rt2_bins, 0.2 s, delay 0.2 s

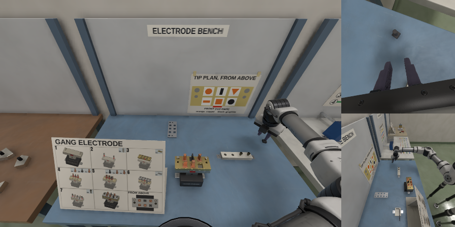R 837 -333 104, 22 -21 -95, -68 -74 0, 27. Base. Camera 253 23 630, 75 21 -63, 27 -96 0

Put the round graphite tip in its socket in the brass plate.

0 136 118 116 127 128 131 185 128 128 128
